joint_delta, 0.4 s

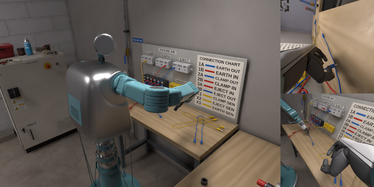R joints 67 112 -71 126 130 -45 -19, 315 -351 230, -18 39 -90, 91 42 0, 8, tips 17 30 106, 18 63 108, 7 44 74. L joints 75 46 -103 108 35 -25 -12, 491 111 38, 58 2 -82, 1 100 3, 11, tips 18 -28 106, 18 -66 108, 7 -44 74. Torso joints 316. Base. Camera -460 -1013 790, 56 72 -41, 77 -64 -6

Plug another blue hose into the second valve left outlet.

Rt500500500i500500500m500500500 L512471475439536536475500t500500500i500500499m499500500 B500500500
